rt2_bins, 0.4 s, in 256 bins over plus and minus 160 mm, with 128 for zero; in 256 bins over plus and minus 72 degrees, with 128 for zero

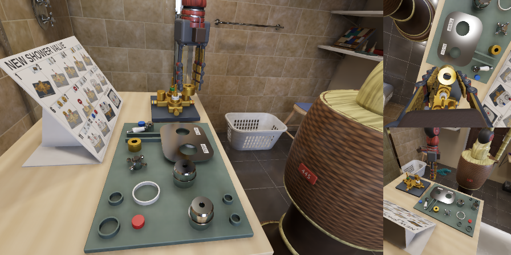R 493 -280 177, 0 1 -100, 95 31 0, 45. Camera 631 310 372, -23 -83 -51, -97 22 8

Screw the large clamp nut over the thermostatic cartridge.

0 137 68 131 128 128 148 180
